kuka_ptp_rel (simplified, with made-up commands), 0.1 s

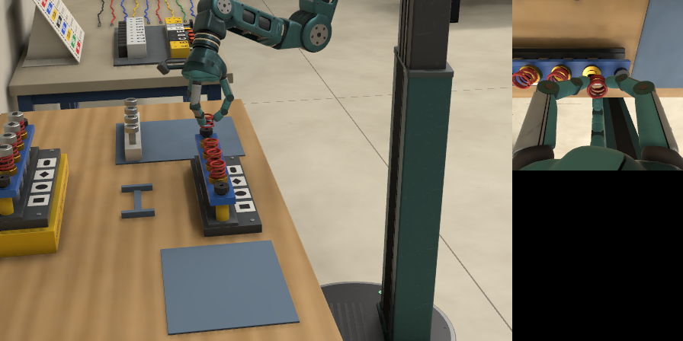R joints -31 12 104 23 -84 146, 409 246 993, 0 -1 -100, -35 -93 1, 29, tips 0 -23 151, 19 11 151, -20 11 151. Torso joints 832. Base. Camera 270 2016 1627, 1 -92 -40, -100 -1 -1

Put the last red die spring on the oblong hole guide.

PTP_REL {A1 -0.41, A2 -0.14, A3 -1.01, A4 -0.14, A5 1.20, A6 -0.11}
GRIP(13.8)
